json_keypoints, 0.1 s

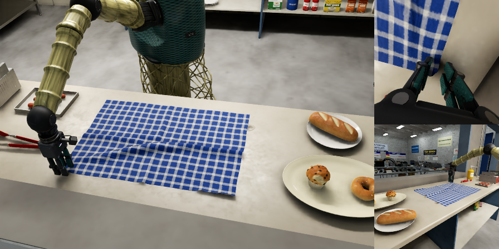R 716 -856 29, 0 0 -100, 73 -68 0, 30. Camera 1691 -840 940, -67 35 -66, 51 86 -6
{"arm": {"points": [716.0, -855.7, 148.7, 697.8, -838.7, 28.6, 734.7, -873.1, 28.8]}}

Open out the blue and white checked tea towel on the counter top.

{"arm": {"points": [717.8, -856.4, 167.6, 699.5, -839.6, 47.5, 736.6, -873.7, 47.7]}}
